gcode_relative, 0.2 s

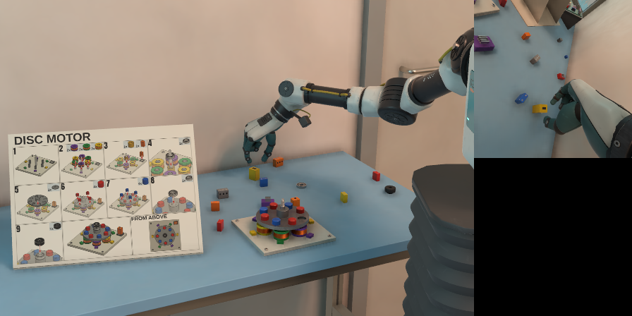R 471 -656 64, 12 -24 -96, 94 35 2, 16, tips 15 25 124, 15 68 125, 6 44 74, -10 40 66, -22 39 60. Base. Camera 472 1266 781, 3 -94 -35, -100 -3 -1

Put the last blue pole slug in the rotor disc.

G91 G1 X-1.2 Y0.0 Z0.6 A0.0 B0.0 C0.0 S16.3
M100 (base) 2.4 0.0 0.1
